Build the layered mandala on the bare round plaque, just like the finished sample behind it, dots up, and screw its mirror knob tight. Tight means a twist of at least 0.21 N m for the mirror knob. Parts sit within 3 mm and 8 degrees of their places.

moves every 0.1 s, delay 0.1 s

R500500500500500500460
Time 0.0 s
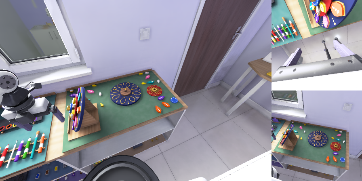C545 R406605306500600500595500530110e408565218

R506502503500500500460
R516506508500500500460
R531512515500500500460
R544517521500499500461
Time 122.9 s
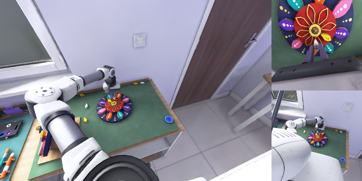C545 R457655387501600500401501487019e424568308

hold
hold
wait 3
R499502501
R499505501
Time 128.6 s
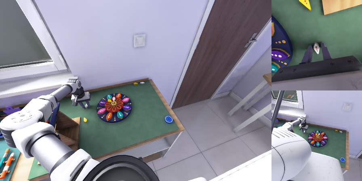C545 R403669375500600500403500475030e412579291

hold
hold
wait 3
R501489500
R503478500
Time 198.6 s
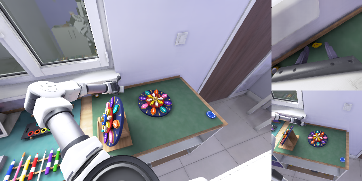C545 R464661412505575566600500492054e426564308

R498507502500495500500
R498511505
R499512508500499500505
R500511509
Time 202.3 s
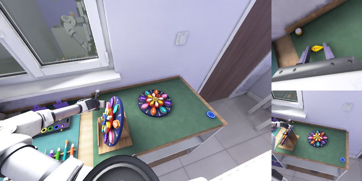C545 R432668383502575566600500497049e406569276

hold
hold
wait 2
R500492492
R499481483500497499485
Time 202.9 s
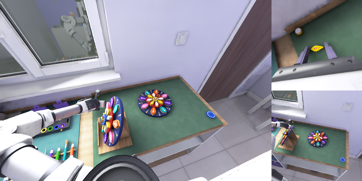C545 R432668383502575566600500497051e406569276

R497468471499487496500
R496459465498475493500
R495455465497467490500
R493457473496463489500
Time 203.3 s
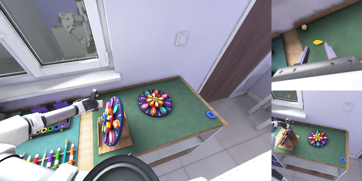C545 R431657373495576565599495514045e404563265

R491469496495461488500
R489481520493461488500
R490493537491461488500
R494499540490462488500
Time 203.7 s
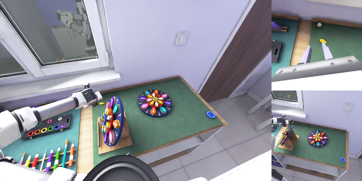C545 R427643370476582551577484562036e405558266

R507501534488462488500
R519504525487463489500
R525519509486466490500
R521536494487471491500
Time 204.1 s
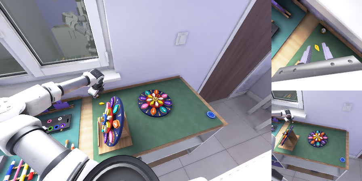C545 R429643384470593522533488594036e414562291

R509539489491481494500
R500531494496491497500
R496518498499497499500
R498510500
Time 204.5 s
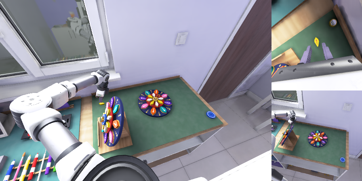C545 R434657381475597501504500600036e418571301

hold
hold
hold
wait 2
R496509501500501500494
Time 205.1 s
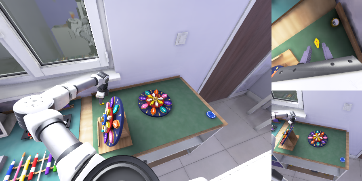C545 R433659381475597501503500600036e418572301

R493518502500502500500
R492521501
R494516500500500500504
R497510500500500500500
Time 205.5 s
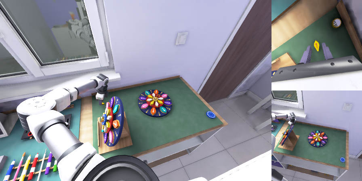C545 R431665382475597501505500600036e419575301

R499507500
hold
R499501500
R499500500
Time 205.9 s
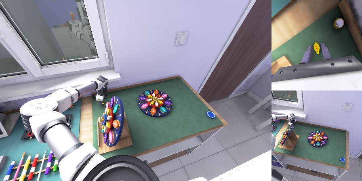C545 R430668382476597501505500600030e419577301

R499500500500500500479
hold
hold
hold
hold
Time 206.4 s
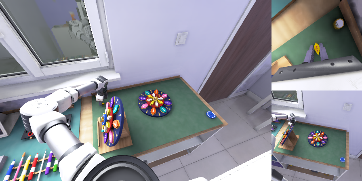C545 R430668382476597501505500600019e419577301

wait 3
R504489500
R509476500500503500500
R522463502500511500500
R537460504500520500500
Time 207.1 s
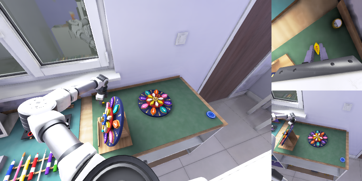C545 R432664382475597502506500600019e419574301

R554469507500528500500
R565484509499534500500
R570496510499540500500
R572499511500543500500
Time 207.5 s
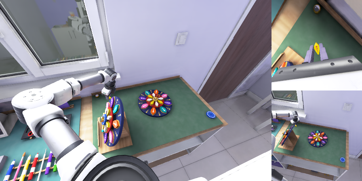C545 R450652384477597510540500592019e421567304

R572500510500546500500
R574500510500547500500
R573501510500548500500
R574500509500548499500
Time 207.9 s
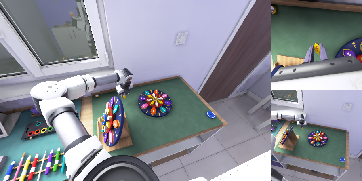C545 R479651388487597521586501551019e429567312

R573500508500547499500
R573500508500545500500
R573500508501542500500
R573500508501539500500
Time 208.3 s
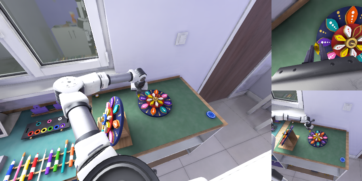C545 R508651391502597524599500489019e440570322

R569500507500533499500
R564502506500527499500
R547507505500517500500
R529511503501509500500
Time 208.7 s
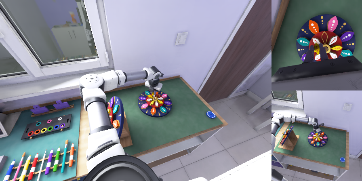C545 R536652394514597520583500445019e456574331

R511510501
R503506500
hold
hold
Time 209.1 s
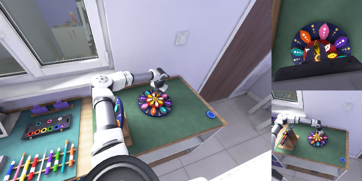C545 R544655394515597520578500438019e462577334

hold
hold
R500500500
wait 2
R501503501499500500500
R501505501
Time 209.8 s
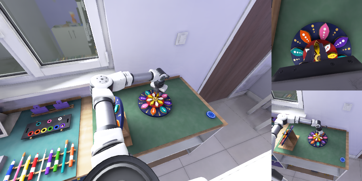C545 R543656394515597520579500438019e462577334

R501506500
R501505500
R501505500
R500505500
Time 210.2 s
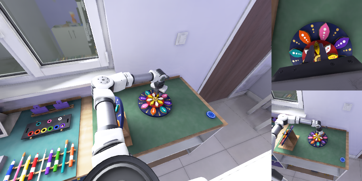C545 R544658395515597519579500438019e463578334

R500504500
R500503500
hold
hold
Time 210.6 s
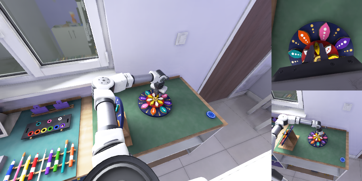C545 R544659395515597519579500438019e463579334

R500501500500500501514
R500501500500500501505
hold
hold
hold
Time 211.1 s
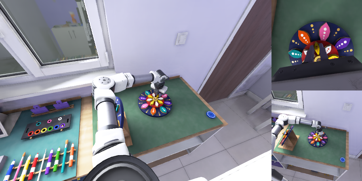C545 R544659395514597519579500438019e464579334

hold
hold
hold
R499489497
R501478494
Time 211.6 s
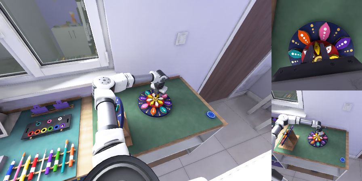C545 R544659395514597519579500438024e464579334

R516471486
R536475478e516490505
R553484473e528496508
R560494472e539498510
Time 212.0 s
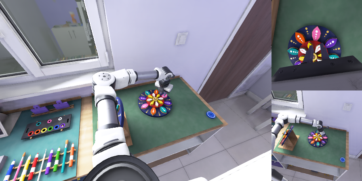C545 R553649388514597519579500438024e465574334

R560500473
R556500476
R544500481499500499500
R531500486
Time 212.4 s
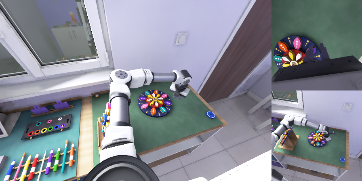C545 R575649378514597519579501438024e481573338

R516500493
hold
hold
hold
B499497500
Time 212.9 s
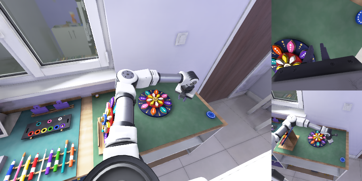C545 R581649375515597518579500438024e488574338

B498490499
B496480497
B494471495
B492467495
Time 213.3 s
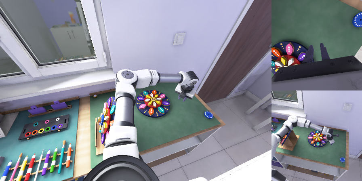C545 R581649375515597518579499438024e486574338

B492468495
B494473496
B497482498
hold
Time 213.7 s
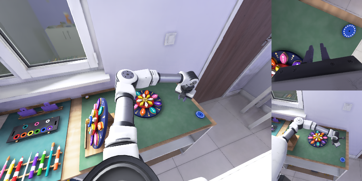C545 R581649375515597518579500438024e486574338

hold
hold
hold
hold
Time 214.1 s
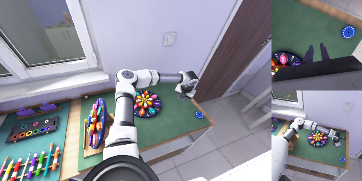C545 R581649375515597518579499438024e488574339

hold
hold
R508502496499499500500
R518504490498497501540
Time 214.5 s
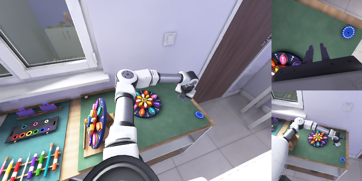C545 R581649375515597518579499438024e488574338

R531507482495495503540
R540508478492492504540
R548510474490489505540
R550511472490488506533
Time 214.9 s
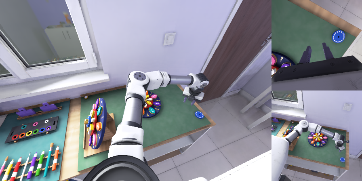C545 R594652368510599511584498445046e500576338

R548511472491490506500
R543511475493492505500
R530513483496495503500
R518514490
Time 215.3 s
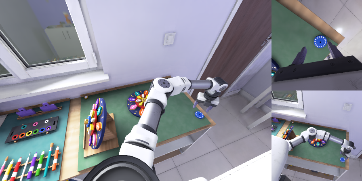C545 R612656358501600501590500457072e524581333

R507511497500499500500
R502507499
hold
hold
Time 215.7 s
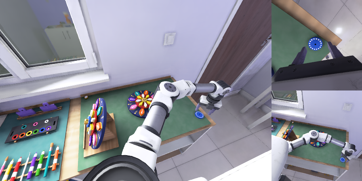C545 R615660356500600500591500458072e530584330

hold
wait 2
R497510499500501500496
R493519498
R494523499
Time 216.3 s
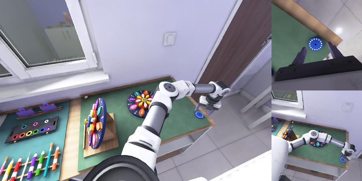C545 R614662356500600500591500458072e530584330

R497517500500501500506
R500512500
R500507500
hold
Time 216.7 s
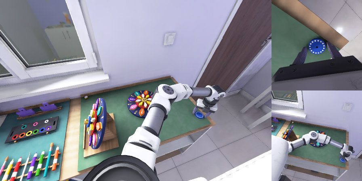C545 R613669356500600500590500457068e529588330

R500501500
R500500500500500500475
hold
hold
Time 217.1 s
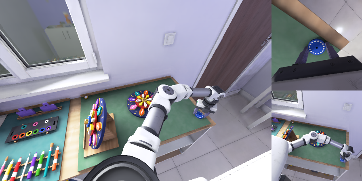C545 R613669356500600500590500457057e529588330

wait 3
R500488500
R498474500500499500500
R492456502500497500500
R483449504499494500500
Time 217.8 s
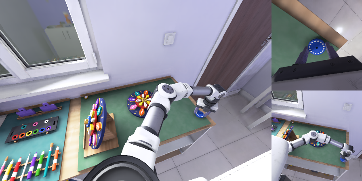C545 R613665356500600500590500457057e528586331

R465455509499492500500
R448471514499491501500
R435487518500489501500
R432496518500488501500
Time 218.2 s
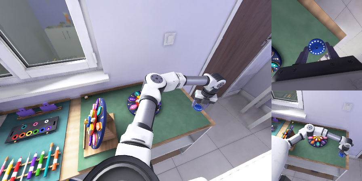C545 R600648359500600500594500466057e514576336

R430500518500487500500
R430501518499487500500
R430501519499487500500
R431500518499487501500
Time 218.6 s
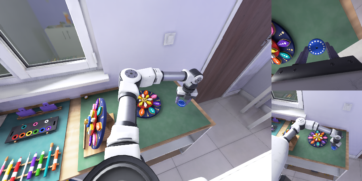C545 R573647366500600500599500483057e488573338

R431500518500487501500
R431500518500487501500
R431501518500488500500
R432500518500489500500
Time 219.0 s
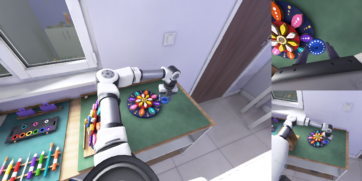C545 R546647374500600500600500501057e466571335

R434501517500491500500
R440502516500493500500
R455507512500496501500
R472511507500498501500
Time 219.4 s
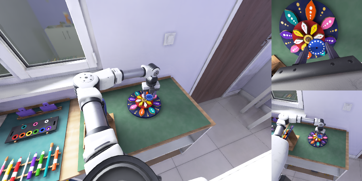C545 R520647381501600500599499514057e449570327

R488511503
R496507501
hold
hold
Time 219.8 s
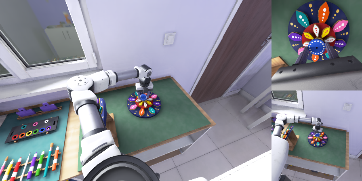C545 R513651383500600500599500516057e445572326

hold
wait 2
R504500502
R507501503500500499500
R507502502
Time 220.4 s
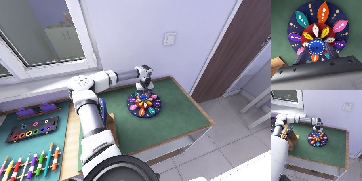C545 R514651383500600500599500515057e446572326

hold
hold
hold
R500501500
R500504501
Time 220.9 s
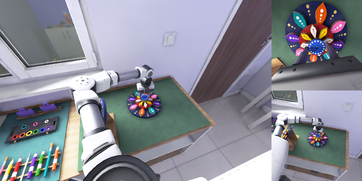C545 R515652383501600500599499515057e447573327

R499506500
R499507500
R500506500
R500506501
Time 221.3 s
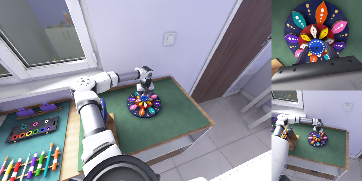C545 R515654383501600500599499515057e447574327

R500506500
R500507500
R500507500
R500506500
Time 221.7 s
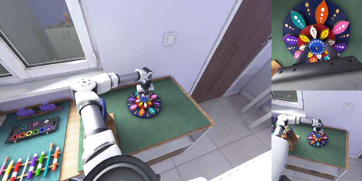C545 R515656383501600500599499515057e447575327

hold
R500500500
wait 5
R500500500500500500515
R500500500500500501508
hold
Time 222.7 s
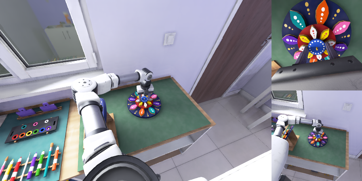C545 R515657383501600500599499515057e447576327

hold
hold
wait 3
R500493500
R500486500
